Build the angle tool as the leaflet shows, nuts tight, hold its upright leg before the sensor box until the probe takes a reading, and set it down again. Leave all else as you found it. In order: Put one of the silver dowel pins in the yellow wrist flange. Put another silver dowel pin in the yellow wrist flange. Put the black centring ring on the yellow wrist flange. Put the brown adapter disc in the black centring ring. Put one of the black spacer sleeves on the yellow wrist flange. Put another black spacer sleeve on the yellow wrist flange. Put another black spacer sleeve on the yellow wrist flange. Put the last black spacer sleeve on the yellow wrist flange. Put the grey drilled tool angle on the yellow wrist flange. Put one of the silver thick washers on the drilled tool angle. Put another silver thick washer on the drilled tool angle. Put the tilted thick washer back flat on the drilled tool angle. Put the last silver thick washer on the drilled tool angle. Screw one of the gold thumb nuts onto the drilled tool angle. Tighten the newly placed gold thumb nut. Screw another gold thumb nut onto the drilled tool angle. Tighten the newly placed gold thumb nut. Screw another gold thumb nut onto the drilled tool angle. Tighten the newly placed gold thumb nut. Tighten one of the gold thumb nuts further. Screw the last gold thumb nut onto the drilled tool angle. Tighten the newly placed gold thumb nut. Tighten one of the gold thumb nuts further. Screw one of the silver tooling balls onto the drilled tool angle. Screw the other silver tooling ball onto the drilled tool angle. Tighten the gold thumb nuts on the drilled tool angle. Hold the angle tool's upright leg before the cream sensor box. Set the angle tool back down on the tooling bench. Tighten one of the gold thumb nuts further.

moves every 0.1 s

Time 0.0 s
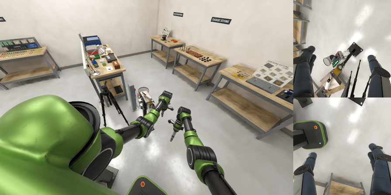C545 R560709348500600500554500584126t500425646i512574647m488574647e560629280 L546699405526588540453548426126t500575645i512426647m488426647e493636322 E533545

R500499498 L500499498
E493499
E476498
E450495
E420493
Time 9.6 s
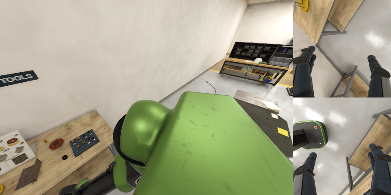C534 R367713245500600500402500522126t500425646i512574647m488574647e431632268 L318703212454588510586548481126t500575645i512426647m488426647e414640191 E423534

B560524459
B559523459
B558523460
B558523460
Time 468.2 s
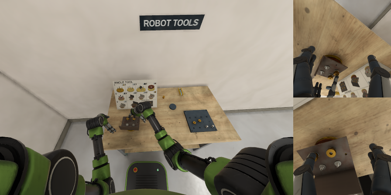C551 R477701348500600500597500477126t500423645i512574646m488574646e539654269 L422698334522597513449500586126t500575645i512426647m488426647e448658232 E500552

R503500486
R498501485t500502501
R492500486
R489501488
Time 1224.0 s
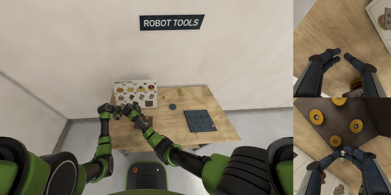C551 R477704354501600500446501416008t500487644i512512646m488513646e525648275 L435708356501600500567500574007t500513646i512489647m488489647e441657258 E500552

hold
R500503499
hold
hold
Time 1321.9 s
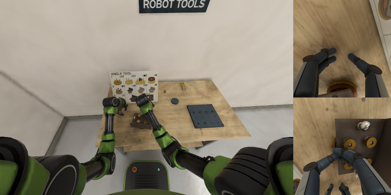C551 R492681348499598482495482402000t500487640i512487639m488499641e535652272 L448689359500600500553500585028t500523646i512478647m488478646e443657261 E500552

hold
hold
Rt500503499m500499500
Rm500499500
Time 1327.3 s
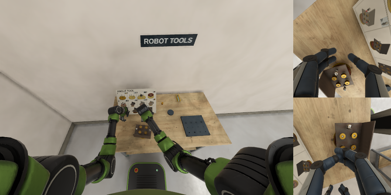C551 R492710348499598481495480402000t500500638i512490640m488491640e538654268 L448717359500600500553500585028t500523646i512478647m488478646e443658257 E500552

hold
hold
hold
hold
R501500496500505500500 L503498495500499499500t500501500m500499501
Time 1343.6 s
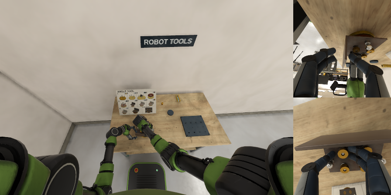C551 R500736332500600500400500509031t500475645i512523646m488524647e534653270 L473725321561579492512500599032t500525645i512476647m488476647e446657226 E500552

hold
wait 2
R501499499 L500500498
L500502497
L500502496
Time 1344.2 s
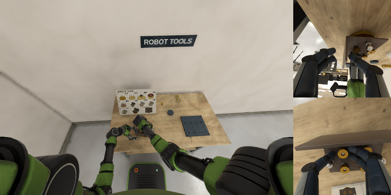C551 R500736332500600500400500509031t500475645i512523646m488524647e534653269 L473726321561579492512500599032t500525645i512476647m488476647e446657225 E500552

L500502496
hold
hold
L501500498
hold
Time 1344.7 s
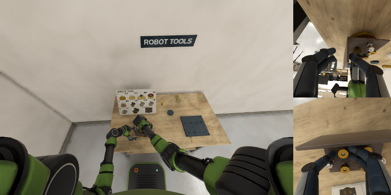C551 R500736332500600500400500509031t500475645i512523646m488524647e534653269 L473727320561579492512500599032t500525645i512476647m488476647e446657225 E500552

hold
L501499499
Rt500504500i500496500m500495499
Rt500511500i500489500m500488499
Rt500506498i500495499m500494498
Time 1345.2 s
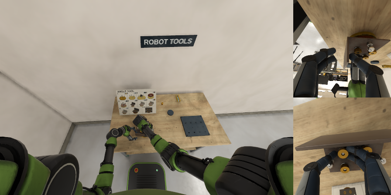C551 R500736332500600500400500509019t500481646i512518647m488518647e534653269 L473727320561579492512500599032t500525645i512476647m488476647e446657225 E500552

Rt500502500i500498500m500498500
R501500499500501500500t500505500i500495500m500495500
R501500499500504500500t500503501i500496501m500496501
R501500500500507500500t500505500i500495500m500495500
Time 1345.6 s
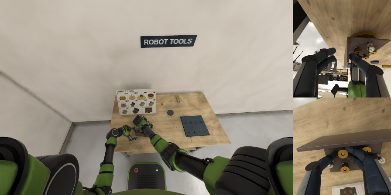C551 R500736332500600500401500511017t500482646i512516647m488518648e534653270 L473727320561579492512500599032t500525645i512476647m488476647e446657225 E500552

R501501500500510500500t500509497i500493498m500492498
R501502500500511500500t500519492i500485494m500484494
R500502500500512500500t500525487i500481491m500478490
R500502501500511500500t500521489i500485493m500480491
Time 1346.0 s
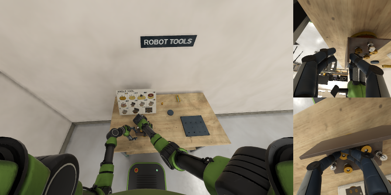C551 R500735332500600500403500522001t500492641i512502642m488519647e533652272 L473727321561579493512500599033t500526646i512476647m488476647e446657226 E500552

R499503502500508500500t500517492i500493497m500479492
Rm500480493
R504507496t500502501m500489497
Rt500484509i500518509m500506505
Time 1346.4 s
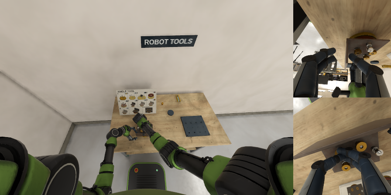C551 R500734333500600501404500527000t500504637i512496639m488506642e533651272 L474727320561579492512500599032t500525645i512476647m488476647e447657225 E500552

Rt500483509i500521510m500508506
Rt500483508i500521509m500509506
Rt500482508i500522509m500509506
Ri500512505m500502501
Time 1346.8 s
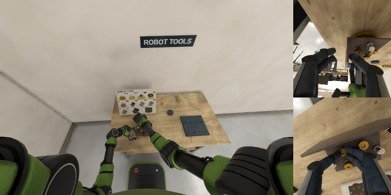C551 R500734334500600500404500528013t500487644i512517649m488517649e532652273 L473727321561579493512500599032t500525645i512476647m488476647e445657226 E500552

Rt500494503i500499499m500497498
Rt500501501i500494498m500495498
Rt500494499i500503498m500503497
R501497498t500491499i500508499m500507498
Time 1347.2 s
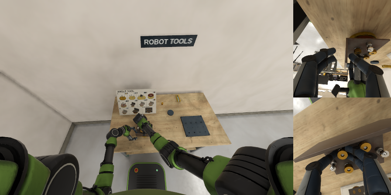C551 R500736332500600500404500528021t500480646i512517647m488518647e533651272 L473727320561579492512500599032t500525645i512476647m488476647e446657224 E500552

Rt500491498i500509499m500508498
R501497498t500496499i500505500
R501499499t500501500m500501500
R501500499m500499501
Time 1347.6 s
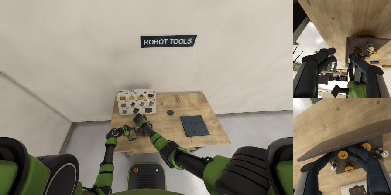C551 R500735332500600500404500527032t500475645i512523647m488524646e533652272 L473727320561579492512500599032t500525645i512476647m488476647e446657225 E500552

R501501499
Ri500499500
R500501498
hold
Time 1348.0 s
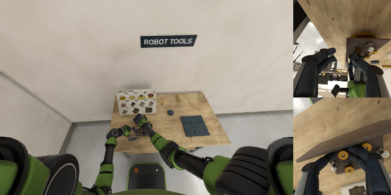C551 R500736332500600500404500527030t500476646i512523647m488523647e533652272 L473727320561579492512500599032t500525645i512476647m488476647e446657225 E500552

hold
hold
R501500501500496500500
R501500502500491500500
R502501503500487500500
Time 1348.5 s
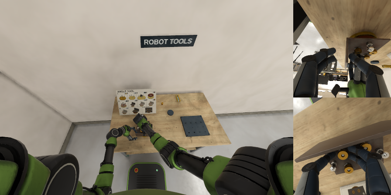C551 R500736332500600500403500524030t500476646i512523647m488523647e533652272 L473727320561579492512500599032t500525645i512476647m488476647e446657225 E500552

R502501502500486501500
R502501501501485501500
R501501500501486500500
R501500500501489500500
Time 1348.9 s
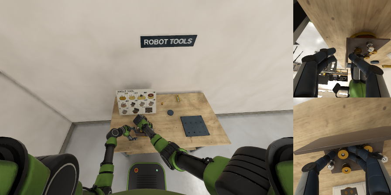C551 R501737333500600500400500509030t500476646i512523647m488523647e534652270 L473727320561579492512500599032t500525645i512476647m488476647e446657225 E500552

hold
R501500499500498500500
hold
hold
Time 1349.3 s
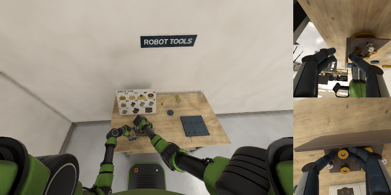C551 R501737333500600500400500504030t500476646i512523647m488523647e534653269 L473727320561579492512500599032t500525645i512476647m488476647e446657225 E500552

hold
Rt500505500i500496500m500496500
Ri500495500m500495500 L500499498
Rt500505500i500495500m500495500
Rt500505500i500495500m500495500
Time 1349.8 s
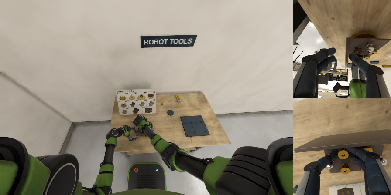C551 R501737333500600500400500504021t500481646i512519647m488519647e534653269 L473727320561579492512500599032t500525645i512476647m488476647e446657225 E500552

Rt500505500i500498500m500498500
Rt500506498i500495498m500495498 L501500499
Rt500513494i500489496m500489496
Rt500520490i500484493m500484493
R500499499500503500500m500484493
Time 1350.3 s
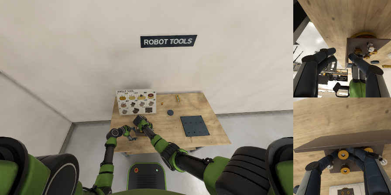C551 R501737333500600500400500504016t500484645i512517646m488517646e534653269 L473727320561579492512500599032t500525645i512476647m488476647e446657224 E500552

R500499499500508500500t500519491i500483494m500483494
R500498499500513500500m500483494
R500498499500516500500
R500498499500514500500
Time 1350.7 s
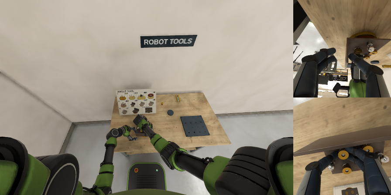C551 R501737333500600500401500512015t500484645i512516646m488517646e533652271 L473727320561579492512500599032t500525645i512476647m488476647e446657224 E500552

hold
hold
hold
hold
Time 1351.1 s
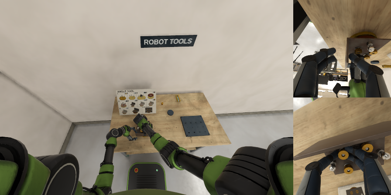C551 R501737333500600500402500522015t500484645i512515646m488517647e533652272 L473727320561579492512500599032t500525645i512476647m488476647e446657225 E500552

hold
R501498500500506500500t500524488i500481492m500478491
R501498500500511500500t500525487i500480491m500477490
R500498500501515500500
R500499500501515500500
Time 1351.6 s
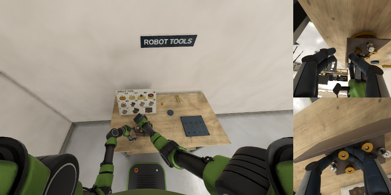C551 R501737333500600499404500529014t500485644i512514646m488518646e532651273 L473727320561579492512500599032t500525645i512476647m488476647e446657225 E500552

R500499501501512500500
R501499501500507500500t500523487i500483492
Rt500521489
hold
